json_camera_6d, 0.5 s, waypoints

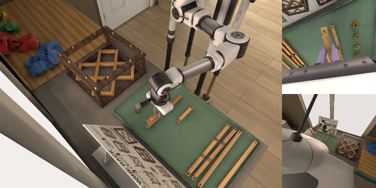R 77 86 885, 4 54 84, -60 -65 45, 15. Base. Camera 934, -4 -54 -84
{"arm": {"position": [0.077, 0.086, 0.885], "rotation": [-0.795, 0.525, -0.302, -0.605, -0.654, 0.455], "gripper": 0.015}, "base": [0.000, 0.000, 0.000]}

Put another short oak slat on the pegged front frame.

{"arm": {"position": [-0.087, -0.032, 0.891], "rotation": [-0.965, 0.237, -0.107, -0.257, -0.806, 0.533], "gripper": 0.000}, "base": [0.000, 0.000, 0.000]}
